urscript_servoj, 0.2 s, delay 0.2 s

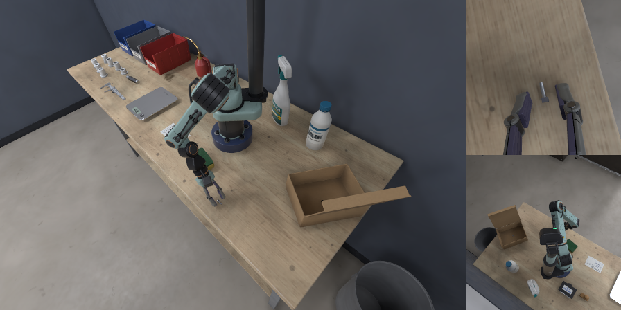R joints -3 61 -46 134 -67 -12 105, 298 -43 21, 34 34 -87, 71 -71 0, 27. Camera 666 74 701, -63 -8 -77, -3 100 -8
servoj([-0.0566, 1.0563, -0.8001, 2.3332, -1.1653, -0.2092, 1.8274])
rq_move(180)

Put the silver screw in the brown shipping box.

servoj([-0.0480, 1.0773, -0.7842, 2.3216, -1.1661, -0.2258, 1.8218])
rq_move(207)
